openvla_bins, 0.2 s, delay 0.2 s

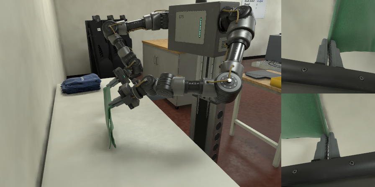R -189 -43 1177, -78 60 -16, -51 -76 -40, 4. L -135 52 930, -86 42 29, 51 76 40, 5. Base. Camera 1446, -2 -93 -36

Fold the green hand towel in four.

128 128 128 128 128 128 0 128 128 128 128 128 128 16 128 128 128
